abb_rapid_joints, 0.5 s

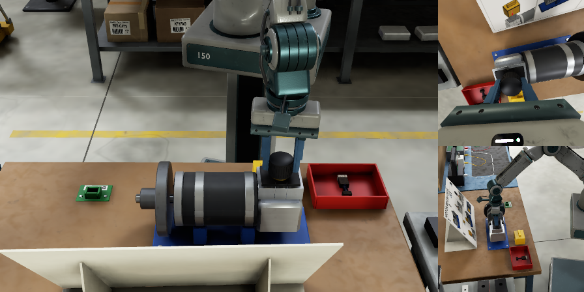R joints -16 43 8 87 -7 50 17, 596 216 171, 0 0 -100, 17 -99 0, 42. Torso joints 570. Camera 1317 315 741, -77 -23 -60, -29 96 0
MoveAbsJ [-16.5,43.4,8.1,87.3,-7.0,49.9,17.0], vmax, fine, tool0;
g_MoveTo 41.9;
Set_torso [569.8];

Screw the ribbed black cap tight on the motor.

MoveAbsJ [-27.1,43.4,-7.7,87.0,7.1,49.9,74.4], vmax, fine, tool0;
g_MoveTo 32.2;
